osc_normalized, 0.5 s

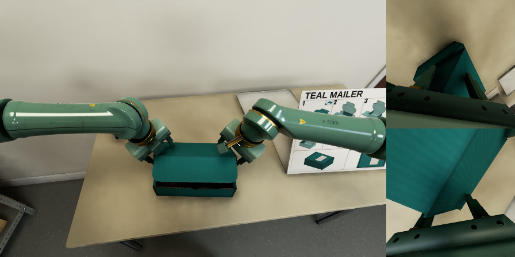R 437 -112 130, 20 20 -96, 68 68 28, 70. L 441 100 129, 19 -21 -96, 65 -70 29, 70. Base. Head 0 50. Camera 136 0 609, 64 0 -77, 0 -100 0

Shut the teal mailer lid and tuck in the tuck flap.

[-0.024, -0.047, 0.252, -0.013, 0.023, -0.107, -0.81, 0.027, 0.007, 0.009, 0.057, -0.019, -0.201, -0.27, 0.000, 0.000, 0.000, 0.000, 0.000]
